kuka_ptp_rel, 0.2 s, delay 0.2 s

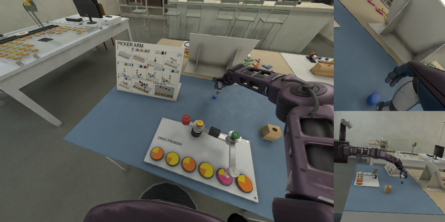R joints 95 25 -121 52 91 -38 35, 702 -188 66, 0 0 -100, 100 0 0, 38, tips 13 14 105, 20 64 105, 5 65 106, -8 34 55, -18 32 50. Torso joints 636. Base. Camera 127 12 512, 62 12 -78, 19 -98 0

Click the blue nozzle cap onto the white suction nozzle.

PTP_REL {A1 -2.11, A2 -0.26, A3 0.06, A4 -0.99, A5 -0.92, A6 1.58, A7 0.34}
GRIP(38.3)
